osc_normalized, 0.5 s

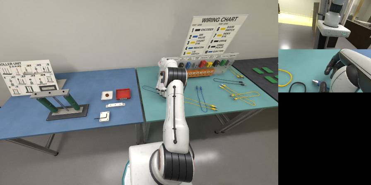R 566 -195 875, -21 -32 -93, -85 53 1, 12, tips 25 43 154, 25 91 156, 9 62 105, -14 57 94, -30 56 84. Base. Head -8 49. Camera 20 145 1594, 65 -9 -75, -14 -99 0

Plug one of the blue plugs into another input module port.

[0.003, -0.001, -0.011, 0.000, 0.000, 0.000, 0.82, 0.000, 0.000, 0.000, 0.000, 0.000, 0.000, 0.000, 0.000, 0.000, 0.000, 0.000, 0.000, 0.000, 0.000, 0.000, 0.000, 0.000, 0.000, 0.000, 0.000]
